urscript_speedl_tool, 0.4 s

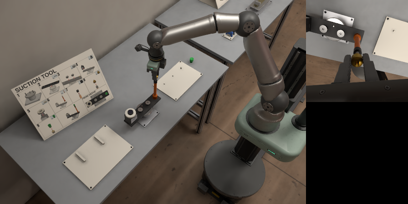R 26 1008 892, 1 100 0, 35 0 94, 21. Base. Camera 1249, 1 81 59, 100 -1 0

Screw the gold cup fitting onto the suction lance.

speedl(in_tool([0.002, 0.001, 0.030, -0.01, 0.03, 0.00]), a=5)
rq_move(230)
set_base([0.000, 0.000, 0.000])
